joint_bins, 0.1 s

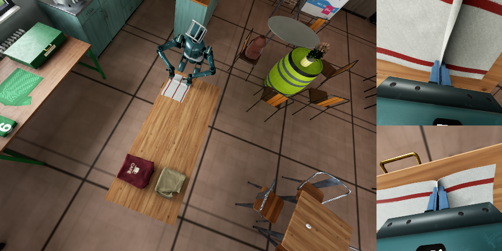R joints 90 34 -103 94 -91 77 -30, 481 -144 800, 0 0 -100, -100 0 0, 3. L joints 95 29 -110 93 94 -72 -28, 480 120 799, 0 0 -100, -100 0 0, 2. Torso joints 306. Base. Camera 1833 320 2724, -37 1 -93, -35 93 15

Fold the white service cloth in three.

132 127 131 125 132 133 125 3 131 128 132 124 132 123 124 5 128 128 128 128
